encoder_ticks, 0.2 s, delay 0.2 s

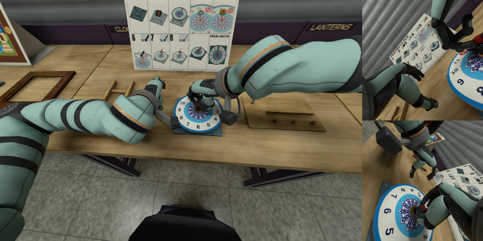R joints 119 62 -82 123 88 -58 60, 512 -8 52, 10 5 -99, 59 80 10, 2, tips 15 27 90, 15 48 92, 5 37 61. L joints 83 56 -54 139 69 -132 132, 546 113 46, 45 2 -89, -89 -3 -45, 60, tips 13 -3 104, 18 -75 105, 4 -75 105. Torso joints 84. Base. Camera 267 9 337, 55 8 -83, 10 -99 -4
3399,2757,1112,3449,3050,1390,2733,2,15,27,90,15,48,92,5,37,61,2998,2683,1434,3626,2832,549,3553,60,13,-3,104,18,-75,105,4,-75,105,84,0,0,2048

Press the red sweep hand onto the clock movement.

3398,2758,1112,3451,3048,1389,2736,2,15,28,90,15,47,91,5,36,61,2998,2683,1434,3626,2832,549,3553,60,13,-3,104,18,-76,105,4,-74,105,84,0,0,2048
